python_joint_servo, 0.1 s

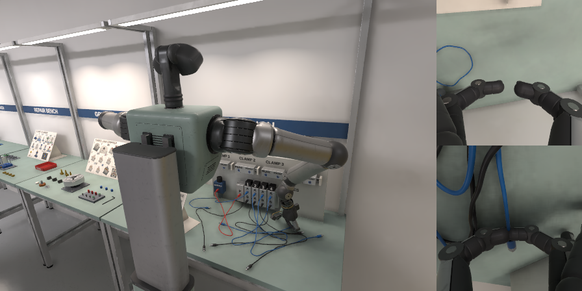R joints 68 53 -114 99 -45 -33 82, 466 -337 7, 22 -13 -97, 67 74 5, 0, tips 0 -8 127, 23 96 135, 0 4 129, -23 80 144. L joints 84 75 -96 106 -75 -6 11, 460 432 201, 6 -2 -100, 33 94 0, 11, tips 0 15 129, 23 -103 129, 0 -14 130, -23 -103 129. Torso joints 922. Base. Camera -587 -534 793, 83 47 -31, 48 -87 -5
right.servo_j([1.185, 0.922, -1.987, 1.720, -0.778, -0.576, 1.433])
right.gripper.move(0.000)
right.move_thumb(0.000, -0.008, 0.127)
right.move_index(0.023, 0.096, 0.135)
right.move_middle(0.000, 0.004, 0.129)
right.move_ring(-0.023, 0.080, 0.144)
left.servo_j([1.457, 1.306, -1.674, 1.849, -1.303, -0.101, 0.190])
left.gripper.move(0.011)
left.move_thumb(0.000, 0.015, 0.129)
left.move_index(0.023, -0.103, 0.129)
left.move_middle(0.000, -0.014, 0.130)
left.move_ring(-0.023, -0.103, 0.129)
torso.move(0.922)
base.move(0.000, 0.000, 0.000)

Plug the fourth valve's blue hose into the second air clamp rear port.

right.servo_j([1.241, 0.952, -1.985, 1.791, -0.852, -0.583, 1.473])
right.move_thumb(0.000, -0.001, 0.123)
right.move_index(0.023, 0.089, 0.140)
right.move_middle(0.000, -0.008, 0.122)
right.move_ring(-0.023, 0.077, 0.145)
left.servo_j([1.452, 1.306, -1.678, 1.847, -1.295, -0.105, 0.188])
left.gripper.move(0.012)
left.move_middle(0.000, -0.014, 0.131)
torso.move(0.925)
